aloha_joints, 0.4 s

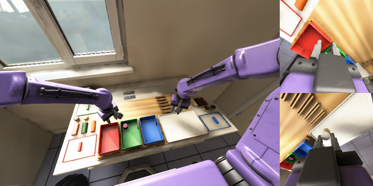R joints 160 11 -7 127 -4 -38 41, 400 -305 118, 0 1 -100, -50 -87 -1, 29. L joints 143 10 33 115 -27 -50 102, 424 92 113, 0 0 -100, 56 -83 0, 34. Torso joints 720. Base. Camera 128 -17 635, 67 -14 -73, -21 -98 0
[2.493, 0.171, 0.572, 2.013, -0.472, -0.879, 1.777, 0.37, 2.797, 0.199, -0.126, 2.210, -0.069, -0.671, 0.709, 0.31, 0.720, 0.000, 0.000, 0.000]

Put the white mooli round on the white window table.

[2.526, -0.007, 0.686, 1.994, -0.353, -0.848, 2.024, 0.37, 2.794, 0.534, -0.377, 1.985, -0.320, -0.788, 0.232, 0.26, 0.720, 0.000, 0.000, 0.000]
